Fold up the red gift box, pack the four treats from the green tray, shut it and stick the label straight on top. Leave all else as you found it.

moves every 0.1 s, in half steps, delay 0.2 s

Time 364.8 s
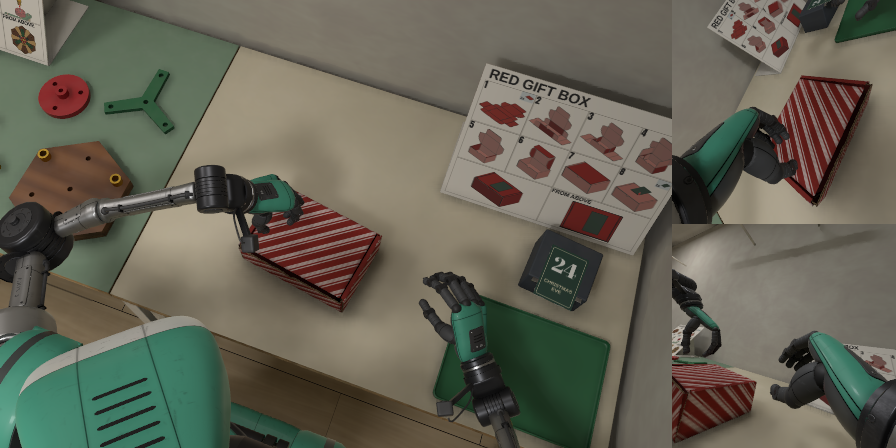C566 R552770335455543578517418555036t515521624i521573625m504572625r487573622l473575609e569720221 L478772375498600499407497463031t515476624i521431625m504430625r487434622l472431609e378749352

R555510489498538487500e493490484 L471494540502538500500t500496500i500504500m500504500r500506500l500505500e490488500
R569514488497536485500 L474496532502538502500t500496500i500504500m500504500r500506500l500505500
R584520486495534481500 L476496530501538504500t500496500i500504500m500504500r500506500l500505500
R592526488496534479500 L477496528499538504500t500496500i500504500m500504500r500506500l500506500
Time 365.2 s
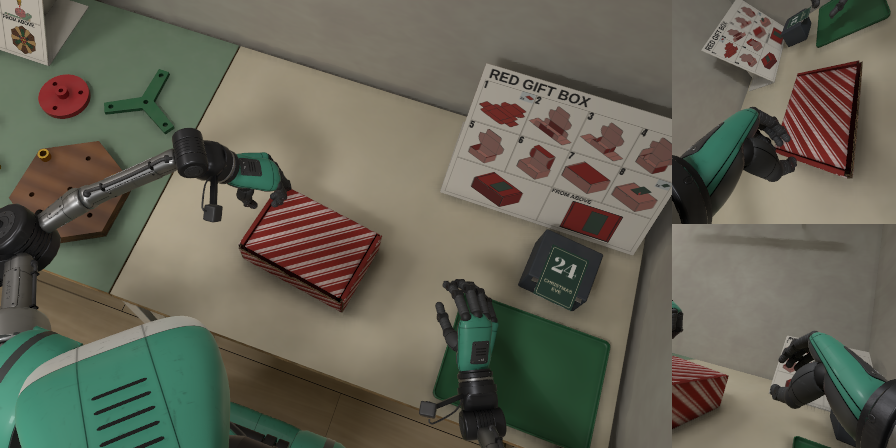C566 R562772333477546586524417551036t515521624i521573625m504572625r487573622l473575609e567716218 L473771383498600500401498485023t515472624i521435625m504434625r487440622l472437609e376747352

R593526488496536479500 L475496528499538506500t500496500i500504500m499504500r500506500l500506500
R593526488496536479500 L475498526501540506500t499495500i500504500m499504500l500506500
R593524488494534479500 L477500528501540506500t499495500i500504500m500504500
R595526488494534479500 L479498527501536506500t500495500i500504500m500504500
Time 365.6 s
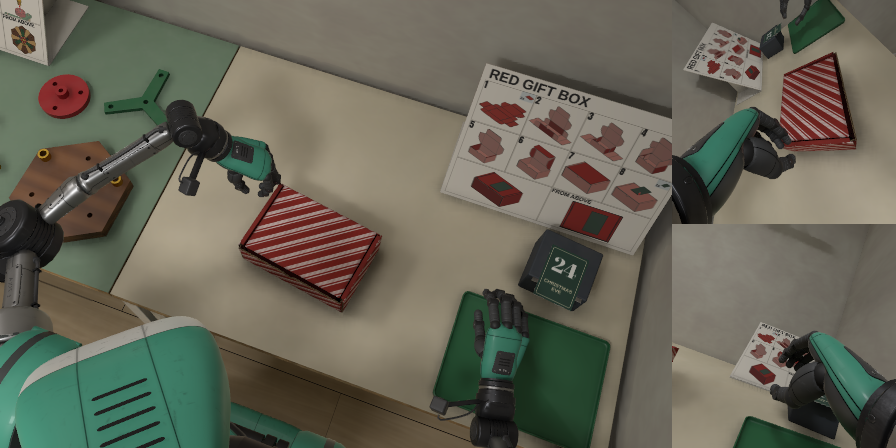C566 R581777331505550586524416548036t515521624i521573625m504572625r487573622l473575609e568718219 L468770388495600501401495512013t516468624i521440625m504439625r487448622l472444609e379745353

R595526488496536479500 L485498516501522504500t500495500i500504500m500504500
R587524489496534479500 L493500505500510502500t500495500i500504500m500504500
R556514494496522487500 Lt500495500i500505500m500505500
L500498500t500496500i500505500m500505500
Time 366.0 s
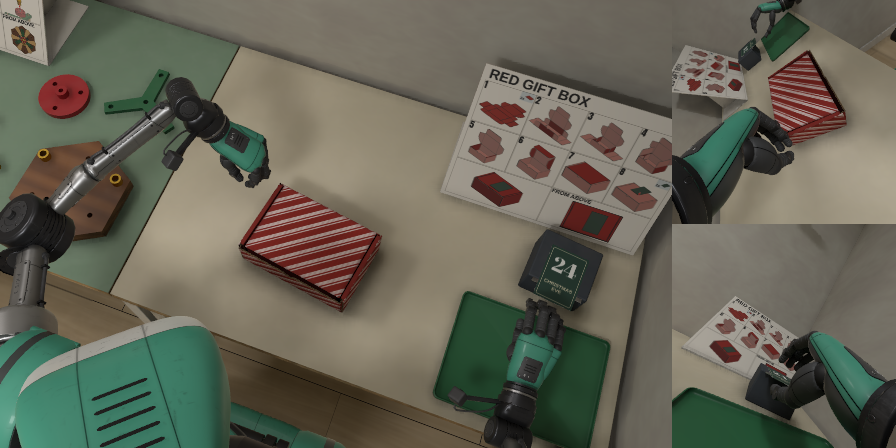C566 R602782328533551580523414545036t515521624i521573625m504572625r487573622l473575609e569723221 L464770393493600503406492533002t515462624i521444625m504444625r487449622l472447609e383744354

Lt500495498i500502499m500501499
Lt502484494i499508497m500503498
Lt503473488i499514494m501506497
Lt505468483i498518491m501508496
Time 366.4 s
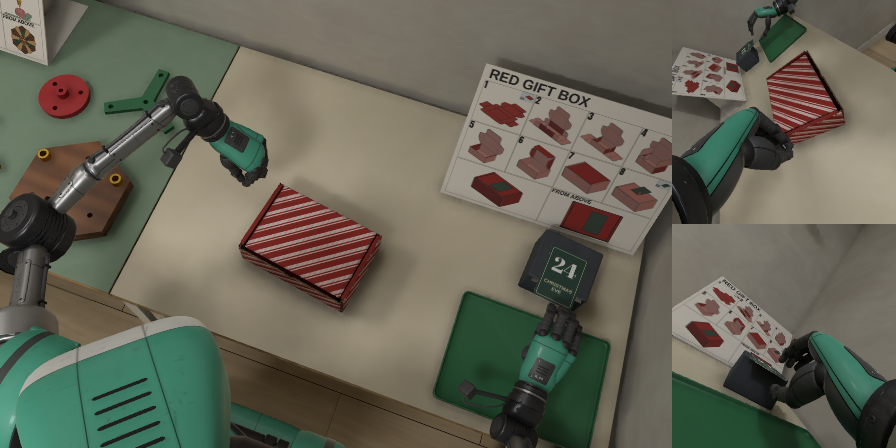C566 R607783327540550577523414545036t515521624i521573625m504572625r487573622l473575609e569723221 L464770393493600503406492533000t515458624i521448625m504448625r487449622l472447609e383744354

R503500507 Lt505470484i498519491
R511504518
R515506529 Li495516492
R515508531 Lt505476486
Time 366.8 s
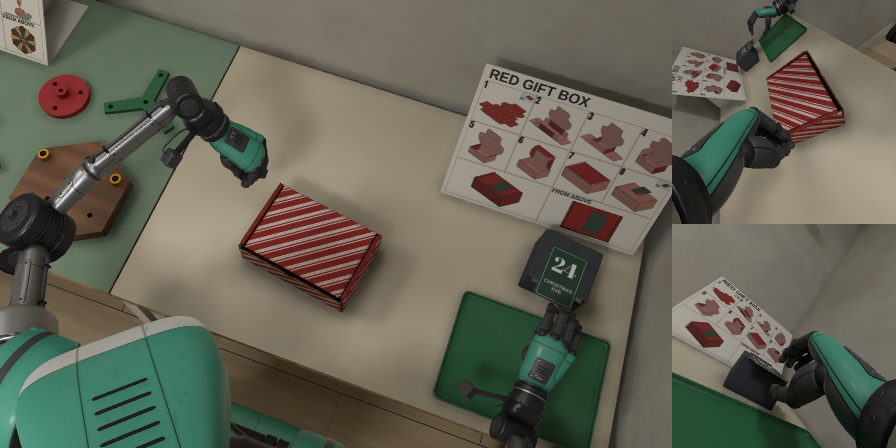C566 R607783328540550577522414545036t515521624i521573625m504572625r487573622l473575609e570725222 L464770393493600503406492533000t515450622i524449625m504449624r487449622l472447609e383744354

R514504527 Li496516492
R512502522 Li495514493
R512502522
R510500522
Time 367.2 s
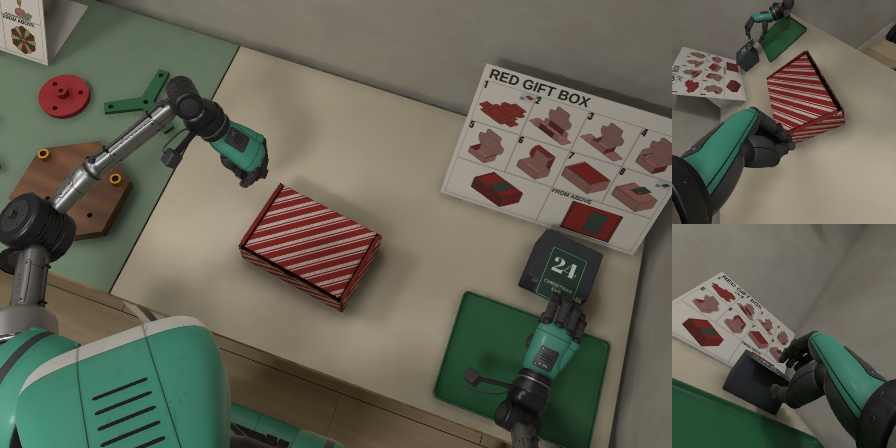C566 R610785334540550577523414545036t515521624i521573625m504572625r487573622l473575609e570730225 L464770393493600503406492533000t514447621i522451624m504448625r487449622l472447609e383744354

R509498518 Lt505478487
hold
hold
hold
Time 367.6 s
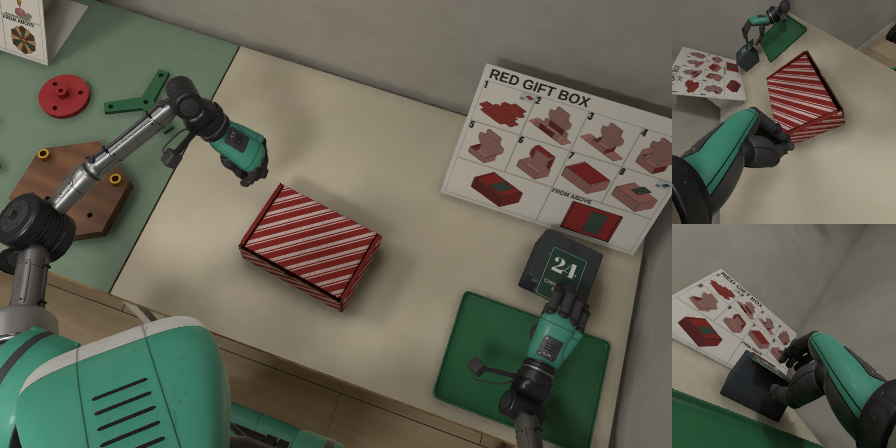C566 R613785338540550577523414545036t515521624i521573625m504572625r487573622l473575609e571732227 L464770393493600503406492533000t514447621i522451624m504448625r487449622l472447609e383744354

hold
Rt500504500i500497500m500498500r500497500l500498500
R500500500t500506500i500495500m500496500r500495500l500496500
Rm500496500r500495500
Rt500505500i500495500m500496500r500495500l500496500
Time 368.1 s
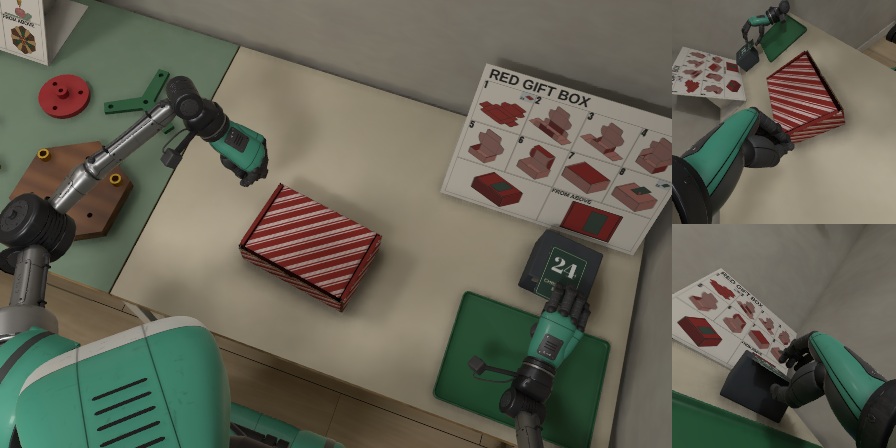C566 R613785338540550577523414545032t515524624i521570625m504570625r487571622l473573609e571732227 L464770393493600503406492533000t514447621i522451624m504448625r487449622l472447609e383744354

Rt500504500i500495500m500496500r500495500l500495500
Rt500504500i500495500m500496500r500495500l500495500
Rt500504500i500495500m500496500r500495500l500495500
Rt500504500i500495500m500496500r500495500l500495500
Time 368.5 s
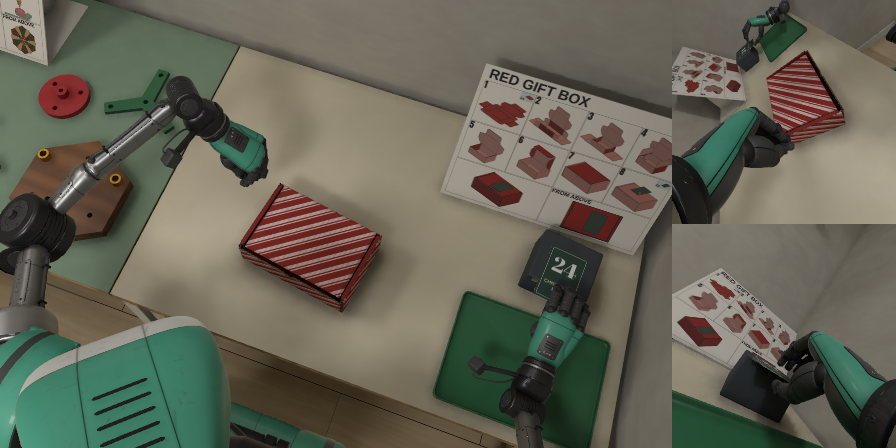C566 R613785338540550577523414545020t515529624i521564625m504565625r487565622l473567609e571732227 L464770393493600503406492533000t514447621i522451624m504448625r487449622l472447609e383744354

Rt500504500i500495500m500496500r500495500l500494500
Rt500504500i500495500m500496500r500495500l500494500
Rt500504500i500494500m500496500r500495500l500494500
Rt500504500i500494500m500496500r500495500l500494500
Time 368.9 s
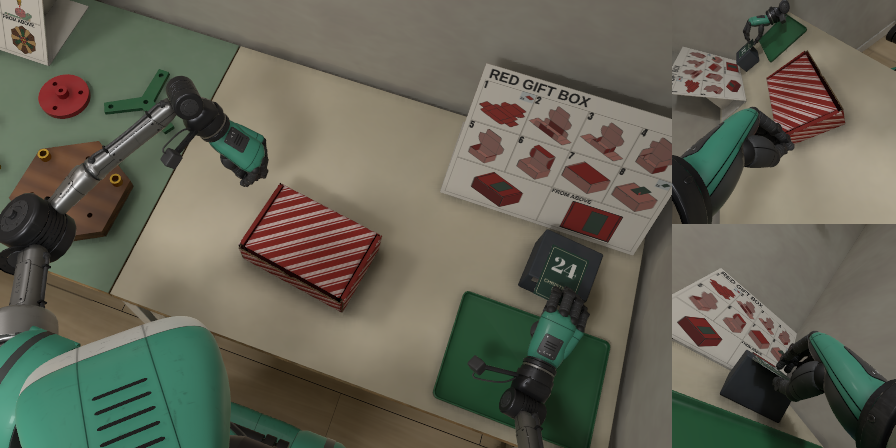C566 R612785338540550577523414545011t515534624i521558626m504561625r487559622l473561610e571732227 L464770393493600503406492533000t514447621i522451624m504448625r487449622l472447609e383744354

Rt500504500i500494500m500495500r500495500l500494500
Rt500505500m500495500r500495500
Rt499500500i500499499m500495500
Rm500495500
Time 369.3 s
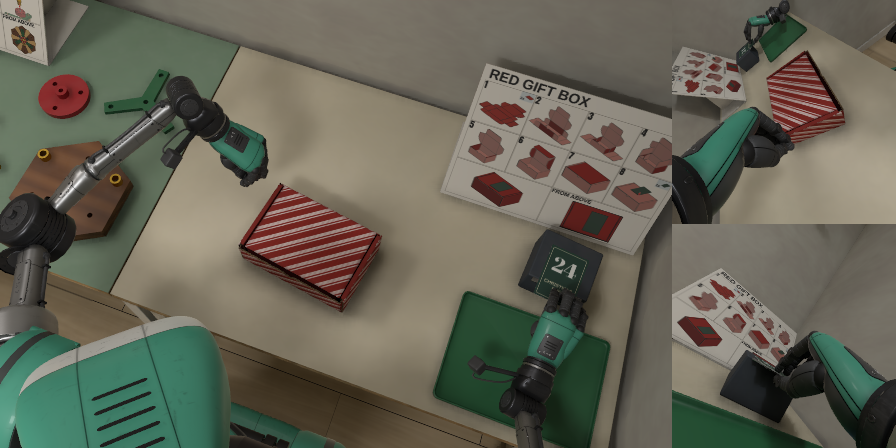C566 R612785338540550577522413545002t515538625i521554627m504554625r487552622l473554610e571732226 L464770393493600503406492533000t514447621i522451624m504448625r487449622l472447609e383744354

Rt500507498i500493498m500500499r500495500l500496500
Rt501514496i500491498m500500499
Rt502518494i499490497r501497499
Rt502519493i499489496m501497499r501495498
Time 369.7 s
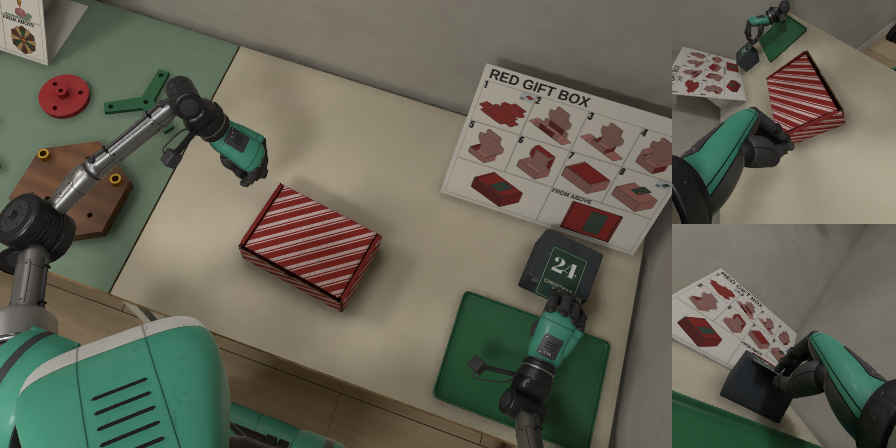C566 R612785338540550577522413545000t515538625i521552626m504554625r487550623l472551610e571732226 L464770393493600503406492533000t514447621i522451624m504448625r487449622l472447609e383744354

R500500500t502519492i499487495m501497498r502493497
R500496500500500500500t502519492m500497498r501494497
R500490500t502520492i498486494m500496498r502493497
R500484500m500497499
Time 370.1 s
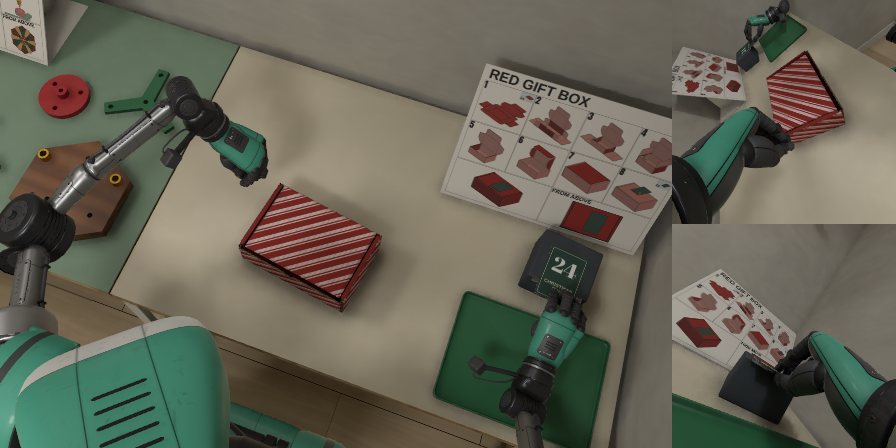C566 R613784338540550577522413545000t516540624i523551626m504552624r487550623l473549610e571732226 L464770393493600503406492533000t514447621i522451624m504448625r487449622l472447609e383744354

R500486500m500498500
hold
Rm500497499r500498499
hold
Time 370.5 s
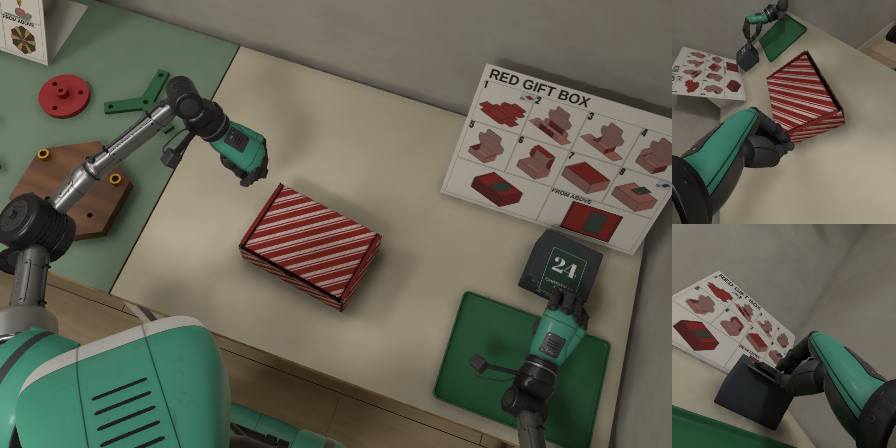C566 R613782338540550577522413545000t515541624i521551626m504552624r488547622l473549610e571731226 L464770393493600503406492533000t514447621i522451624m504448625r487449622l472447609e383744354

R500496498
R500484498
R498472498
R498460498
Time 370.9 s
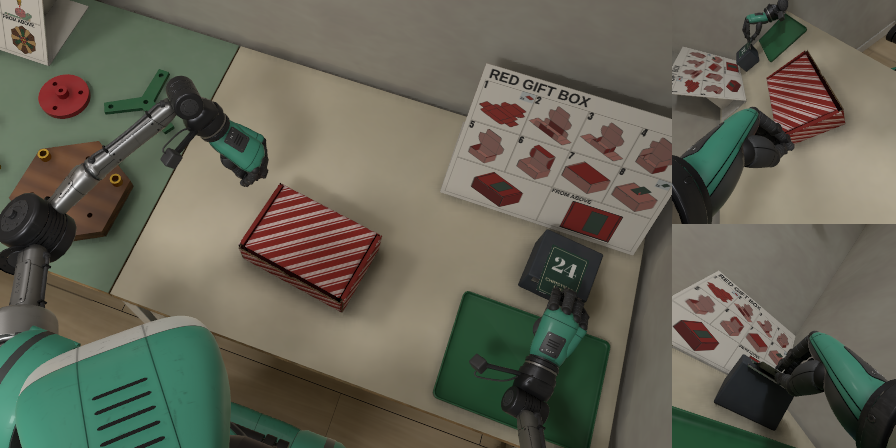C566 R613781338540550577522413545000t515541624i521551626m504552624r488547621l473549610e571730225 L464770393493600502406492533000t514447621i522451624m504448625r487449622l472447609e383744354

R498454500
R498448500
R496446497t503517493
R492442497
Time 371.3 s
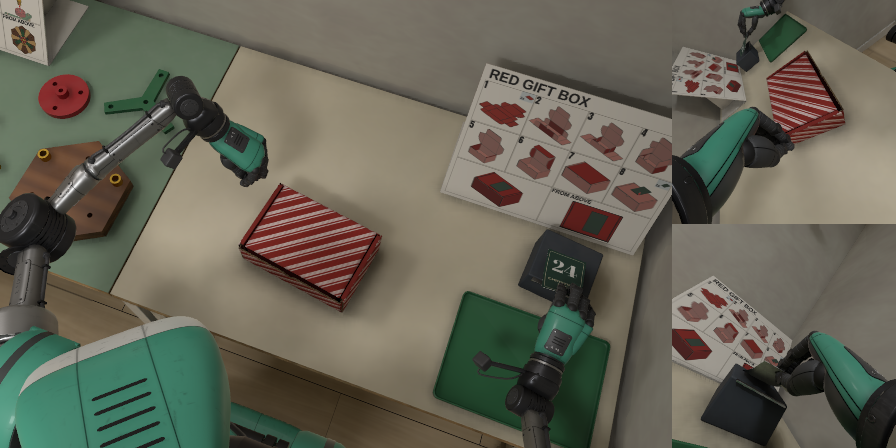C566 R612772338540550577522413545000t515542624i521551626m504553625r488545621l473549610e570725223 L464770393493600503406492533000t514447621i522451624m504448625r487449622l472447609e383744354

R482442497
R463450504
R442464508
R420480514500502500500t504517493i499487495m501495497
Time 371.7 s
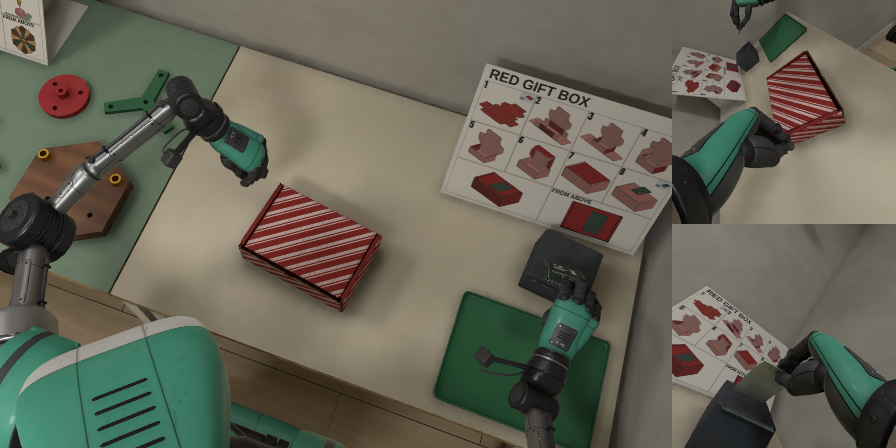C566 R607760338540550577522413545000t515542624i521551626m504553625r488545621l473549610e568718219 L464770393493600503406492533000t514447621i522451624m504448625r487449622l472447609e383744354

R405488520
R397494522
R395496522500502500500
R397496520
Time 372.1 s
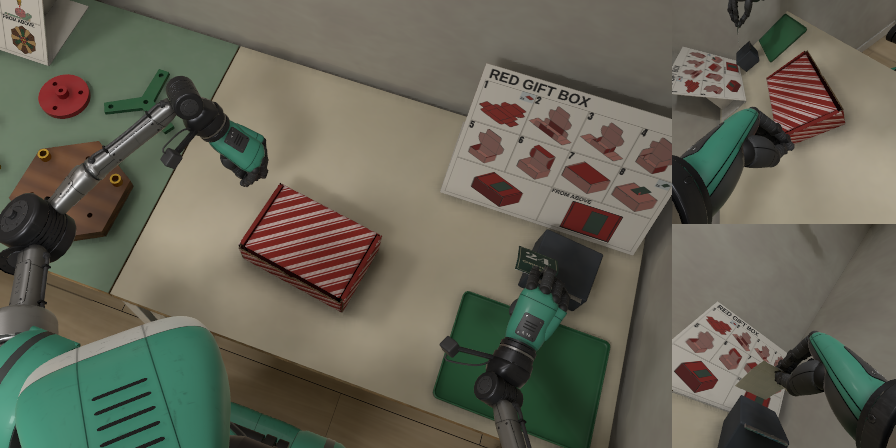C566 R590758341541550576523413544000t516541624i522551626m505553624r488545621l473549610e568717219 L464770393493600503406492533000t514447621i522451624m504448625r487449622l472447609e383744354

R399494523
R399494523500500500500
R398494525500502500500
R402494536
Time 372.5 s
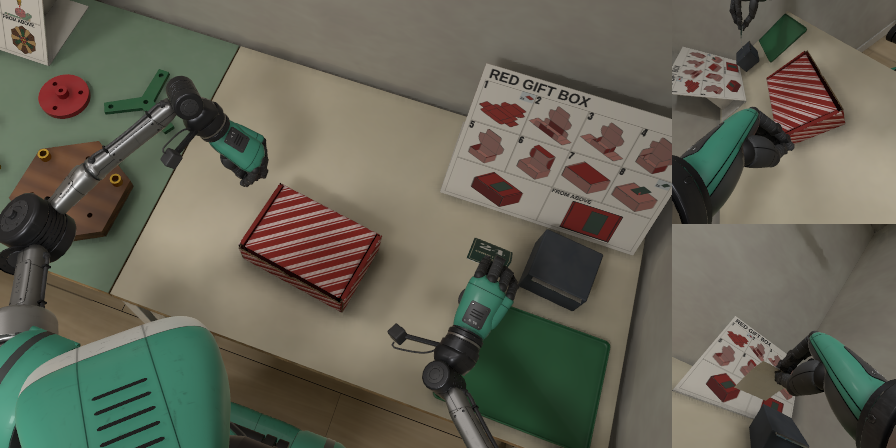C566 R567757346542550576524413544000t516541624i522551626m505553624r488545621l473549610e570725224 L464770393493600503406492533000t514447621i522451624m504448625r487449622l472447609e383744354

R407496546
R408498547500500500500e498592581
R408502539e489584583
R407504530e484576578
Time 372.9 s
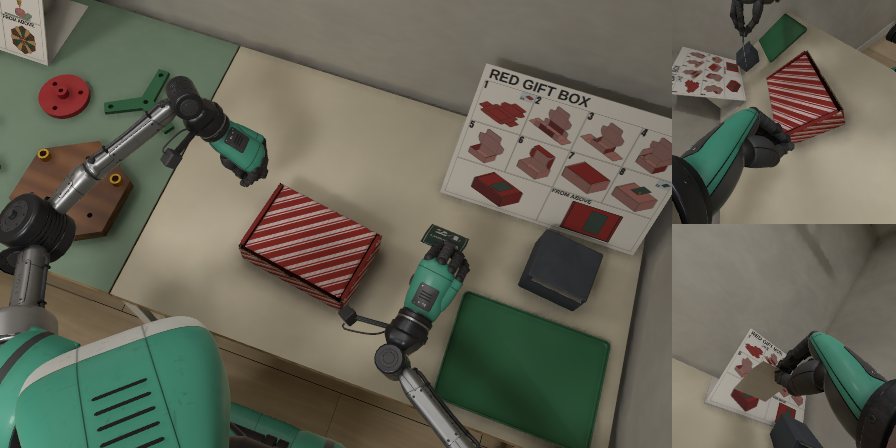C566 R550756354543550575524414544000t516541624i522551626m505553624r488545621l473549610e571743237 L464770393492600503406492533000t514447621i522451624m504448625r487449622l472447609e383744354

R409506521
R407506512
R403506507
R401508507
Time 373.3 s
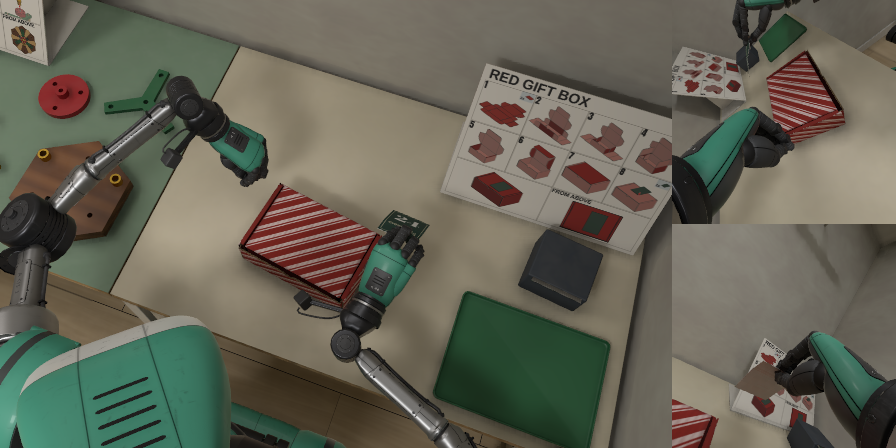C566 R531757359543550575524414544000t516541624i522551626m505553624r488545621l473549610e567758252 L464770393492600503406492533000t514447621i522451624m504448625r487449622l472447609e383744355

R405508512
R408508516e440550573
R411506523e438540574
R410506525e433534571
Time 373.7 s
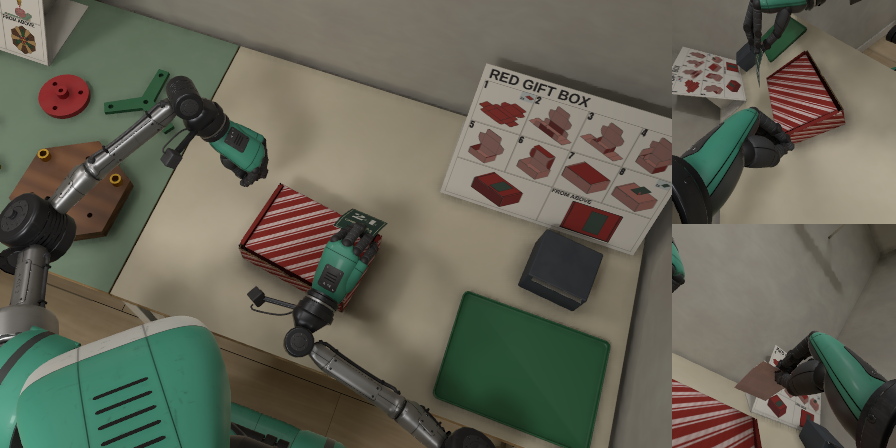C566 R509759362543550575524413544000t516541624i522551626m505553624r488545621l473549610e556770267 L464770393492600503406492533000t514447621i522451624m504448625r487449622l472447609e383744355

R417506524e434530564
R447504515e457518539
Re483506513
R500498500
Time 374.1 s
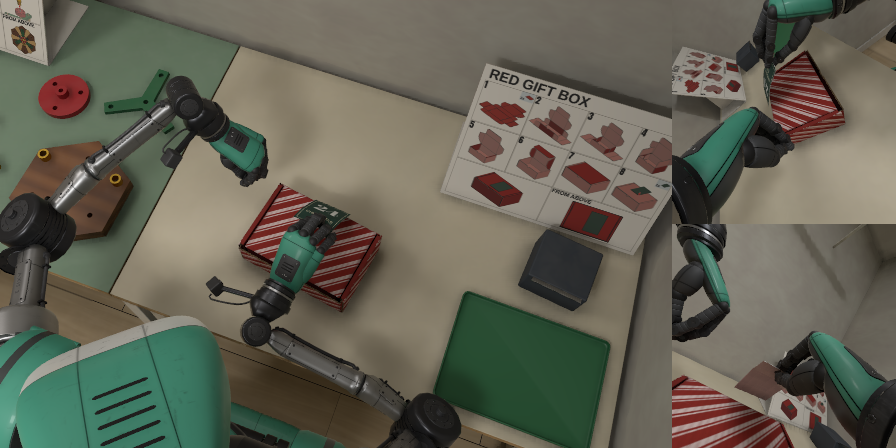C566 R496761366543550575524414544000t516541624i522551626m505553624r488545621l473549610e544776279 L464770393493600502406492533000t514447621i522451624m504448625r487449622l472447609e383744355

hold
hold
hold
R498512498 L533510486
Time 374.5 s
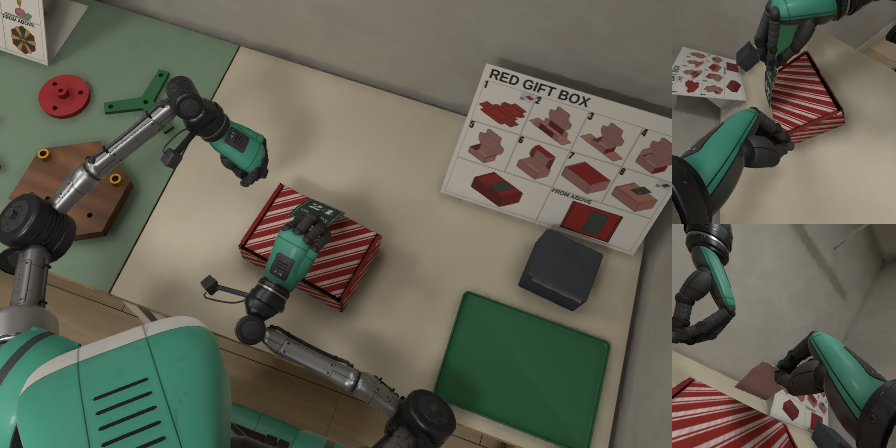C566 R496760366543550575524413544000t516541624i522551626m505553624r488545621l473549610e544776279 L464770393493600503406492533000t514447621i522451624m504448625r487449622l472447609e383744355

R497524493 L564520469
R498530489t505517493m500494497 L585526458e546506504
R498528489 L578522463502500500500
R494526489 L549512476
